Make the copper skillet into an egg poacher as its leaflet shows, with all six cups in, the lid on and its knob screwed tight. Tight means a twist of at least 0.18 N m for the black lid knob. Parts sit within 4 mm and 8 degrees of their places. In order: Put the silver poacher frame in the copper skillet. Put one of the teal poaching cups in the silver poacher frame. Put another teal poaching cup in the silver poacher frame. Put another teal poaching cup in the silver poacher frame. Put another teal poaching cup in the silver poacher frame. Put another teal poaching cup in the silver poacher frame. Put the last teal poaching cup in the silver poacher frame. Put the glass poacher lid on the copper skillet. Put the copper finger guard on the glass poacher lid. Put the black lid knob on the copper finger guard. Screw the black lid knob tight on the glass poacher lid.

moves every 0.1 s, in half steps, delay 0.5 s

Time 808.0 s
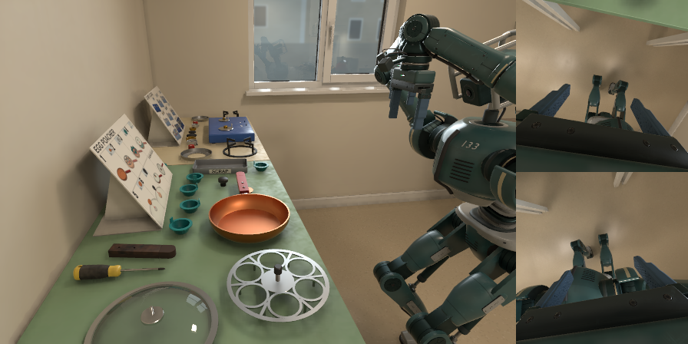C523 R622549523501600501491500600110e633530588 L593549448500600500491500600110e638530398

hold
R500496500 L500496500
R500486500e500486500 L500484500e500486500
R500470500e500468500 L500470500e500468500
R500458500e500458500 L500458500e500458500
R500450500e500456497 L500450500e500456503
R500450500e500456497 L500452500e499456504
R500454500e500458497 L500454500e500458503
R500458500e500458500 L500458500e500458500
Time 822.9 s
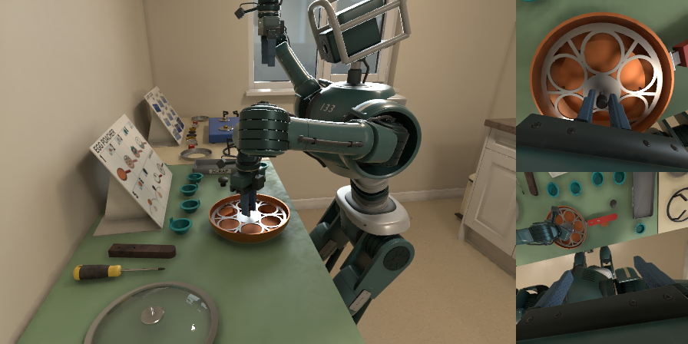C523 R507518505501600501485500599110e514499571 L493618454499600501557500582029e502538383

L404468492502480507503
L378486487503476508500
L364498485503474508500
L358502485503474508500e481518529
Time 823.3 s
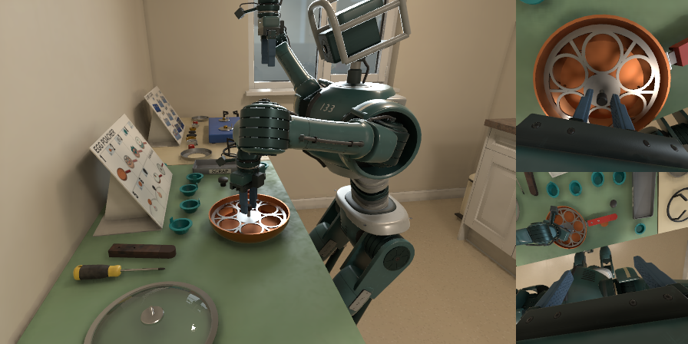C523 R507518505501600501485500599110e514499571 L493615454499600501557500582032e503536382

L368510486503476508503e479520537
L384526487503482508495e476532540
L409534489503490506500e477534539
L439534492502496504500e484530529
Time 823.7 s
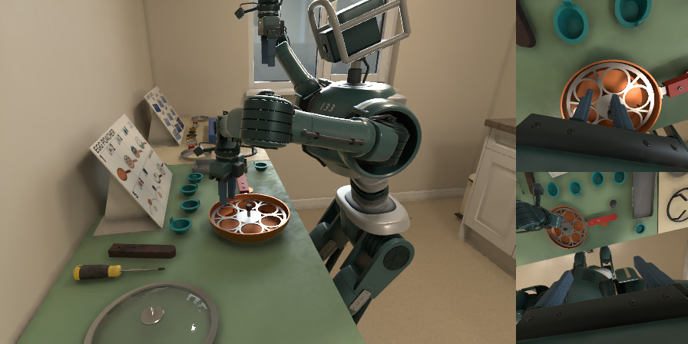C523 R507518505501600501485500599110e514499571 L473608452495600502545501589032e503534383

L465524497500498503500
L484512499
hold
hold
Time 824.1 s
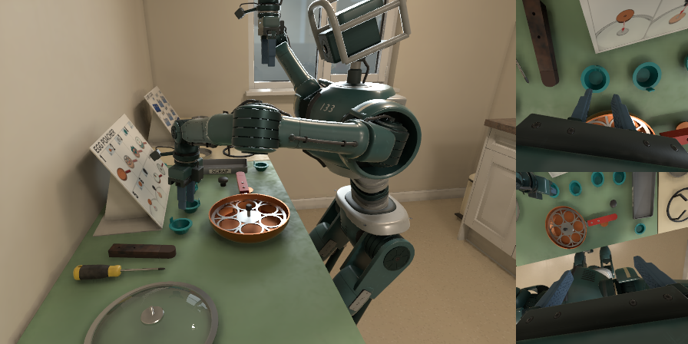C523 R507518505501600501485499599110e514499571 L445610449489599503529500596033e498540390

hold
L503512500
L504522498500498500500
L503528500
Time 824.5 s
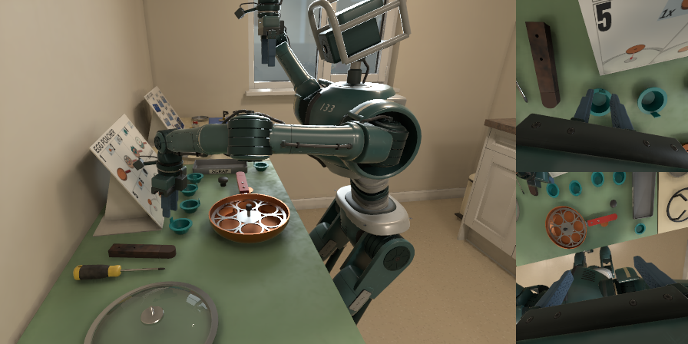C523 R507518505501600501485500599110e514499570 L436615447488599504527500596030e496544395

L499526501
L499518501
L500508500
L500504500
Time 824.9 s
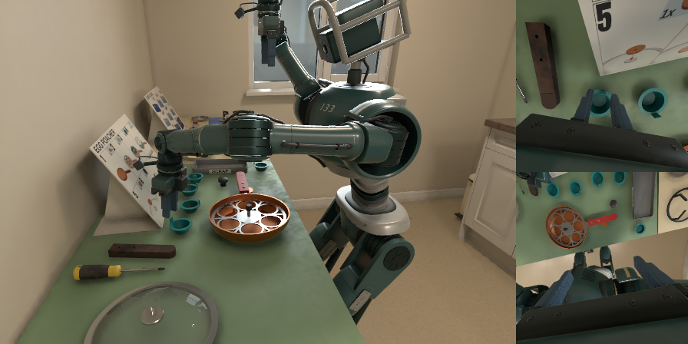C523 R507518505501600501485500599110e514499570 L436616447488599503527500596030e496545395

hold
L500500500500500500470
hold
hold
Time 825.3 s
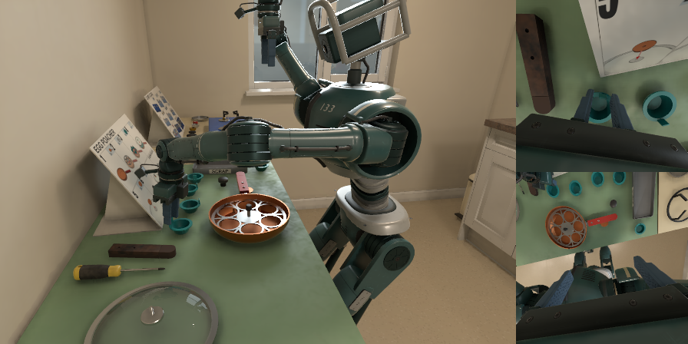C523 R507518505501600501485500599110e514499570 L436621447488599503526500597030e495548395

hold
hold
hold
L500488500
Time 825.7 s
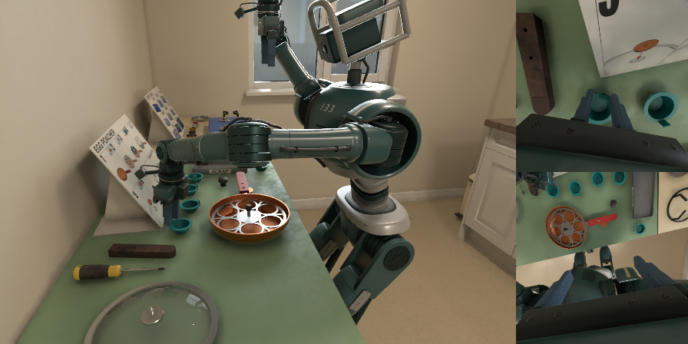C523 R507518505501600501485500599110e514499570 L436622447488599503526500597029e495548395

L501466501
L501450501
L499450501
L499466501
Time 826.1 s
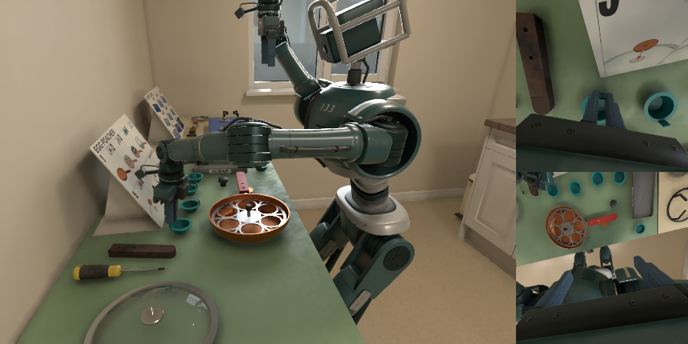C523 R507518505501600501485500599110e514499570 L436622447488599503526500597013e495548395

L499484501
hold
hold
L524484509500492500500
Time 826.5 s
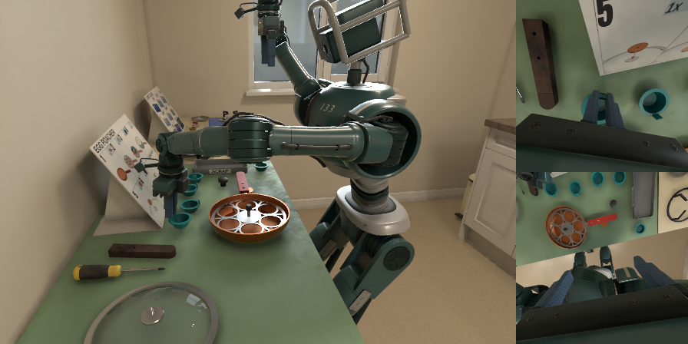C523 R507518505501600501485500599110e514499570 L436615448488599503526500597013e496545395

L553468522500484500500
L582462536499476499500
L605468546500468497500e513452495
L616482557500464497500e510454507
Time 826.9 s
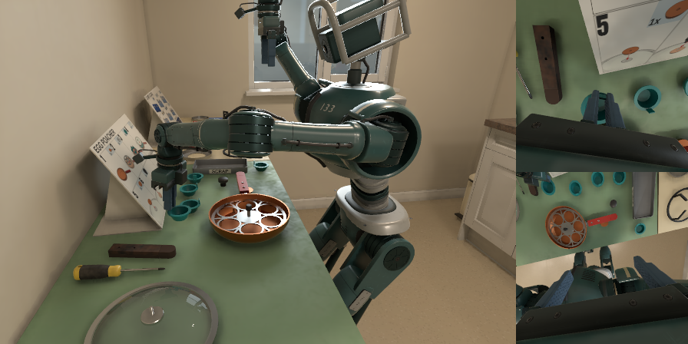C523 R507518505501600501485500599110e514499570 L436611448488599503526500597013e496542395

L621500561500466497500e502466524
L612518556500476497500
L596530546500484497500
L570534533500490497500
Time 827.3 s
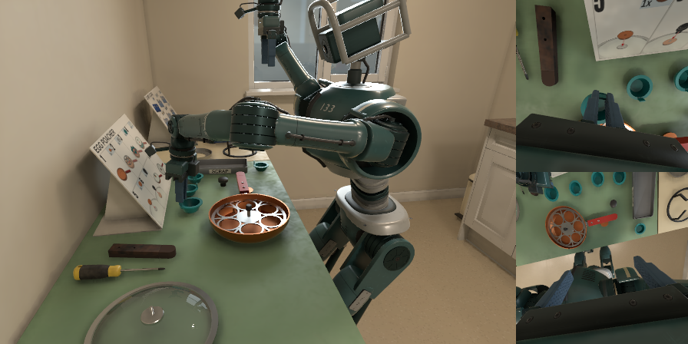C523 R507518505501600501485500599110e514499570 L447605452488599502515500599013e498537392

L546530521
L523518511
hold
hold
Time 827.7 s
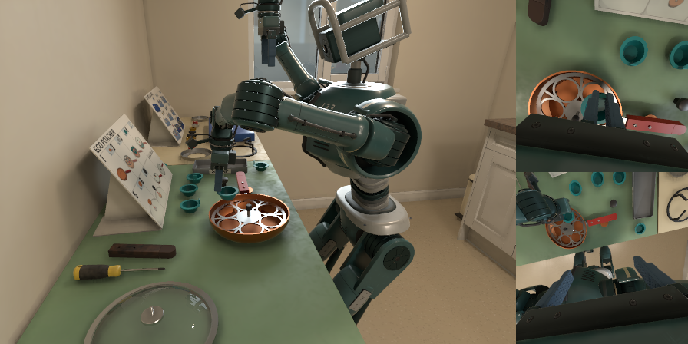C523 R507518505501600501485500599110e514499571 L471605465488599499491500600013e499529396

hold
L501512499501500501500
L501524499500500503500
L501532499
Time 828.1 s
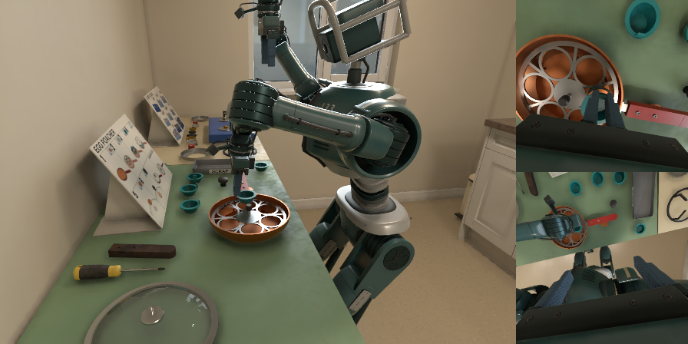C523 R507518505501600501485500599110e514499571 L483610470489599498487501599013e498530400

L501534501
L501528501
L501516501
L500506500
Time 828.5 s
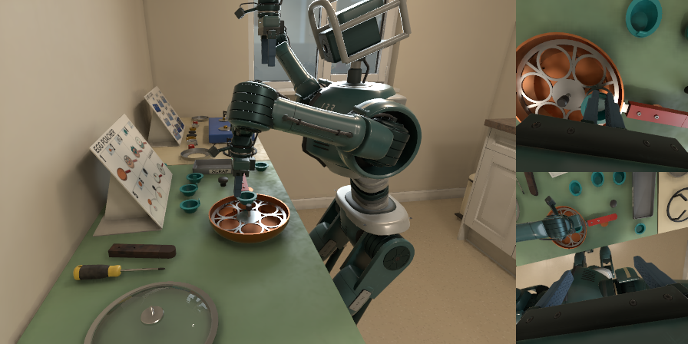C523 R507518505501600501485500599110e514499571 L483612469489599498487500599013e497531400

L500502500
hold
hold
L500500500500500500515
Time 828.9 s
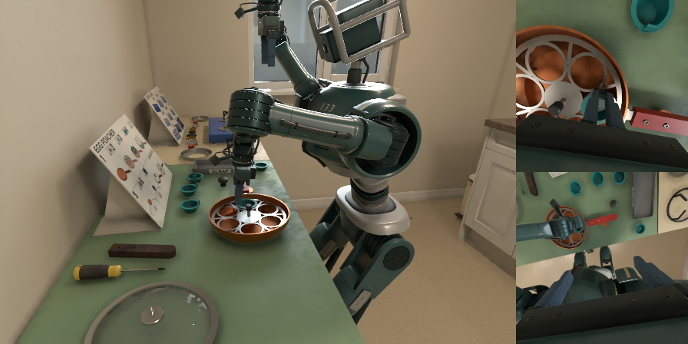C523 R507518505501600501485500599110e514499571 L483619470488599498487500599013e496534402

L500500500500500500508
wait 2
L500488500
L500468500e507476498
L496458502503484500500
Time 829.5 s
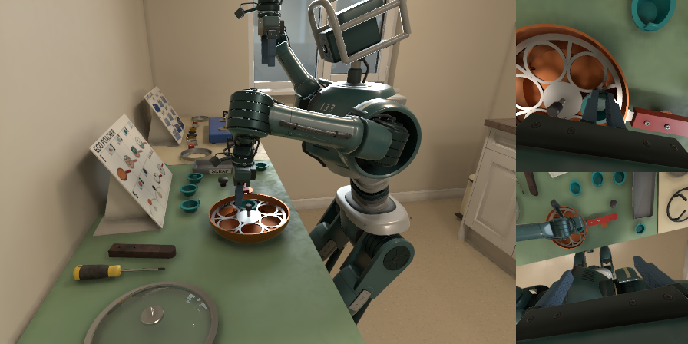C523 R507518505501600501485500599110e514499571 L483619470488599498487500599019e496535402

L487462505506458500500
L479478505507434498509
L475492504508420497500
L472500504508414497500
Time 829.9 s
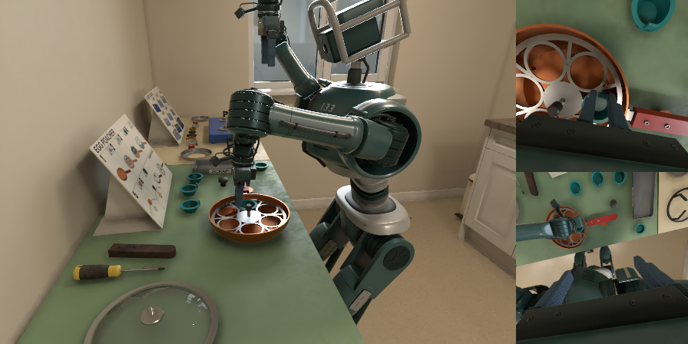C523 R507518505501600501485500599110e514499571 L483618470488599498487500599021e496534402

L470502502507414498500e499496513
L472502504507414498500e499494513
L472500504507412498500e499496510
L472500504507412498500e499498510
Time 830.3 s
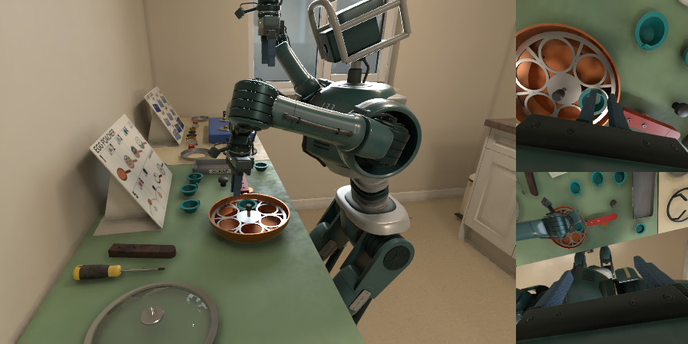C523 R507518505501600501485500599110e514499571 L480611470489599498459497591025e497530401

L472500507507412498500e499498513
L472500507506412497500
L470498505504412498500
L469500504504412498500
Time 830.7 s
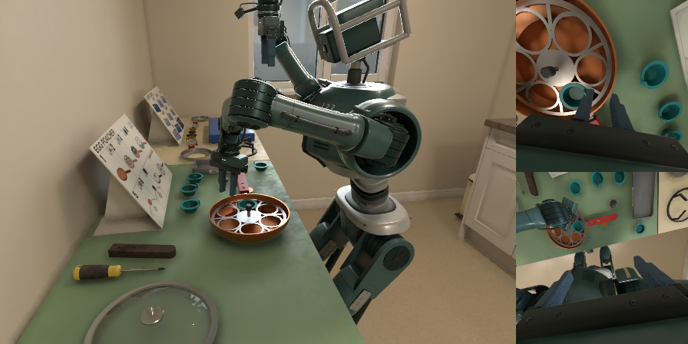C523 R507518505501600501485500599110e514499571 L474611471492600498412494547030e497530404

L470500505504412498500
L472500504503412497500
L472500504503412497500
L469504504503420497500e498500523
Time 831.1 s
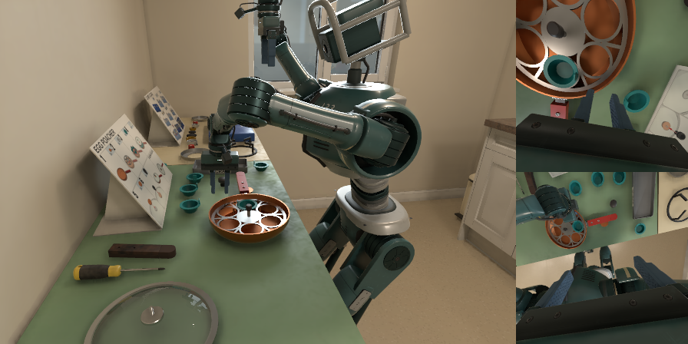C523 R507518505501600501485500599110e514499571 L468611471496600499402495482030e496530407

L465510503501432499500
L465514503501454499500
L469520504500478500500
L477516504500492500500
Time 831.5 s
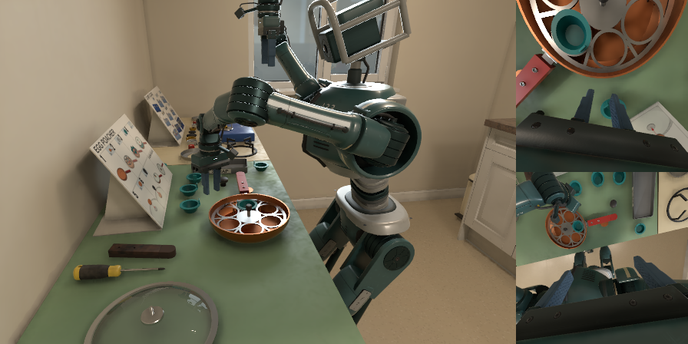C523 R507518505501600501485499599110e514499571 L462611472498600499435498424030e496530411

L490508502
hold
hold
hold
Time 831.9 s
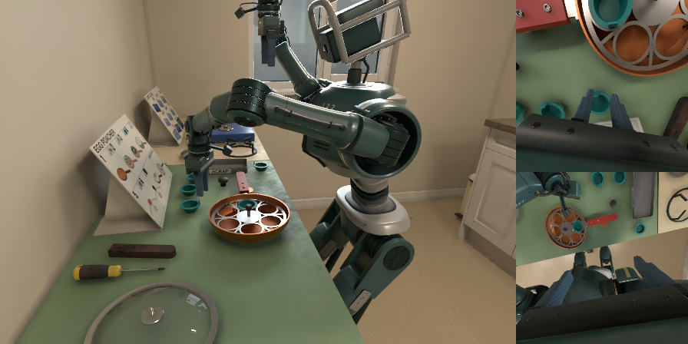C523 R507518505501600501485499599110e514499571 L455613473500600500480500402030e495532415

L499506507500474500500
L499512516500450500500
L499512516500452500500
L499510510500468500500
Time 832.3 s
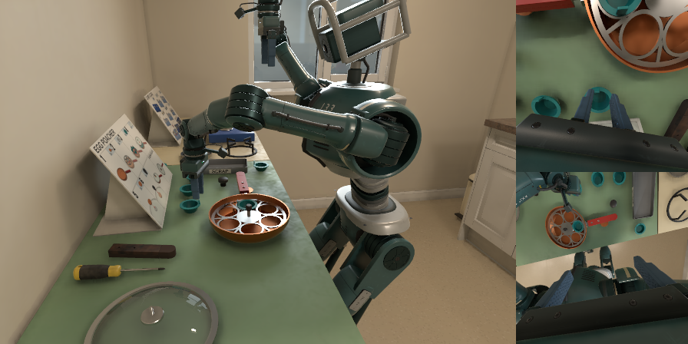C523 R507518505501600501485499599110e514499571 L452615473501600500484500401030e494534417

L499520504500484500500
L499530501
L499526499
L500516500500500500470
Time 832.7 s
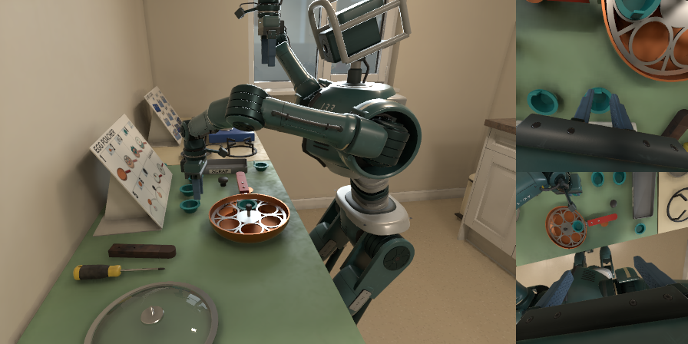C523 R507518505501600501485500599110e514499571 L452616475500600500502500400030e494535419

L500506500
hold
hold
hold
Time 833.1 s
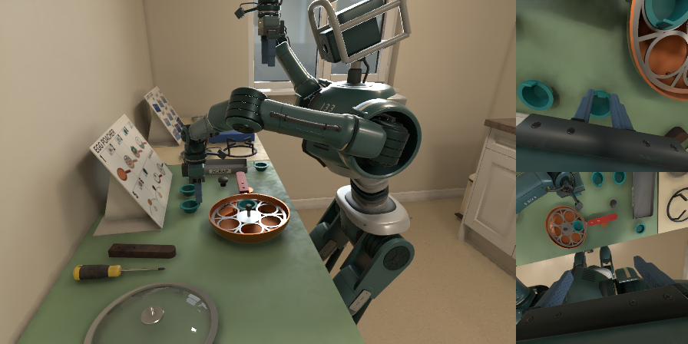C523 R507518505501600501485500599110e514499571 L452621476500600500518500402030e493537422

hold
L500496500
L500476497
L500454497
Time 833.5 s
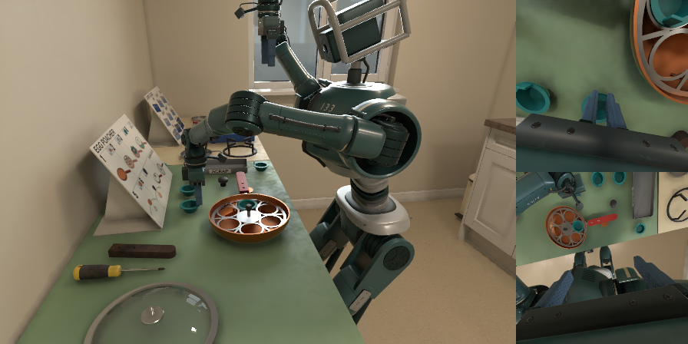C523 R507518505501600501485500599110e514499571 L452623476500600500518500402013e493538422

L500448497
L501456499
L501476499
hold
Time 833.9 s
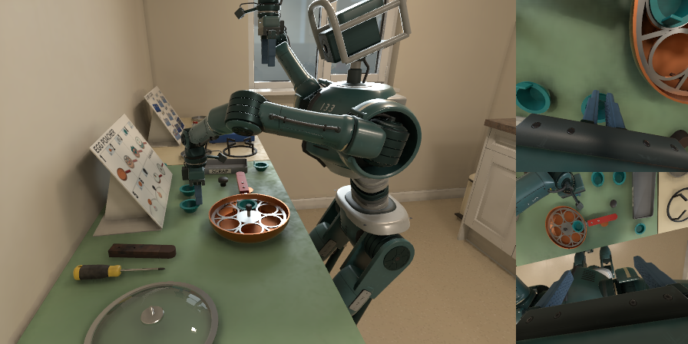C523 R507518505501600501485500599110e514499571 L452622476501600500517500402013e493538422

L500500500
hold
L500498500500504500500
L504488498500518500500
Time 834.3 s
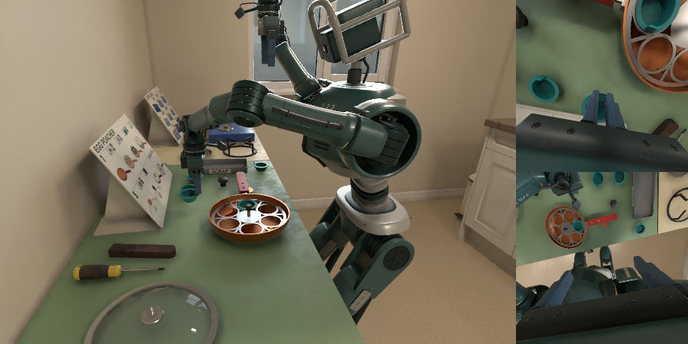C523 R507518505501600501485500599110e514499571 L452612476500600500517500402013e495532420

L510476493500534500500
L516462485500556500500
L523456475500576500500
L527462468500586500500e513474454
L533474462499588499500
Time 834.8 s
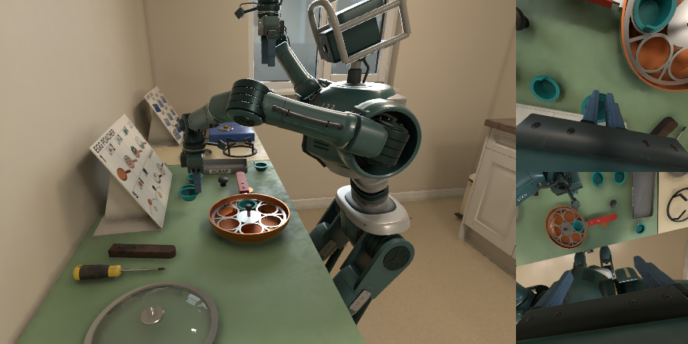C523 R507518505501600501485500599110e514499571 L452611475501600500515500401013e495532420

L538488459499586499500
L542498455500586500500
L542502452500588500500
L542502452499588499500
